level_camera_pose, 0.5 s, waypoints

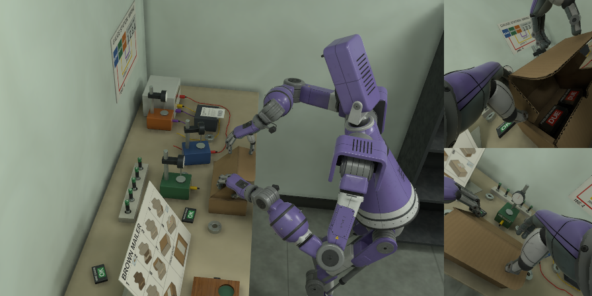R 140 1225 1526, -4 100 -4, -100 -4 2, 67, tips 15 6 125, 21 88 125, 4 88 126, -13 88 122. L 94 1297 1378, -36 82 45, 67 56 -50, 49, tips 14 -15 124, 21 -80 126, 4 -77 125, -12 -73 121. Base. Camera 1425, 3 62 78, 100 -5 0
R535806632496600496400496502067t500500500i500500500m500500500r500500500 L523824595464582545567556450049t500500500i500500500m500500500r500500500 B500500500

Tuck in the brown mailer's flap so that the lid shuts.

R534815624497600501400497509067 L524825595465582544567556450048t501501500i500503500m500499500
